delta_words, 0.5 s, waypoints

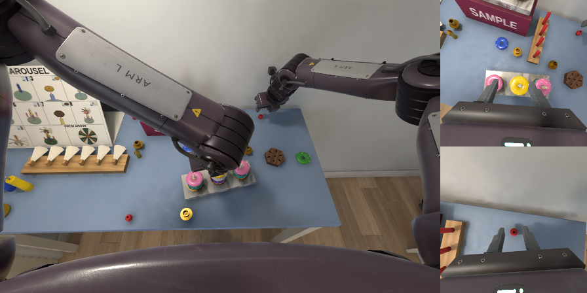R 180 574 577, -11 91 41, 97 0 25, 38. L -27 480 269, -10 90 41, 97 -1 25, 64. Base. Head -2 56. Camera 635, 0 83 55, 100 0 0

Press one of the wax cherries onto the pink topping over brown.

R left 1 up 1 tipaway 0 L left 107 down 22 near 29 cw 10 B500500500
